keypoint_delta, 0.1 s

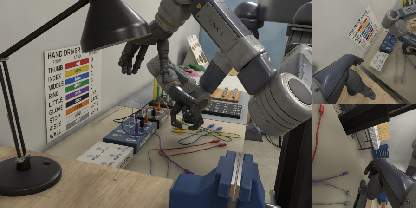R 114 367 981, -11 84 -54, 98 0 -21, 9, tips 17 30 106, 18 64 108, 6 43 74, -10 40 66, -22 39 59. L -9 162 814, -5 100 -2, 70 2 -71, 96, tips 15 12 123, 21 -106 124, 4 -106 125, -13 -107 122, -28 -104 102. Base. Camera 500, 2 28 96, 100 -6 0

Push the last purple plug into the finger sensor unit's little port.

R495527497529485469539485484t500500500i500500500m500500500r500500500l501500500 L500500500500500500500500500 B500500500
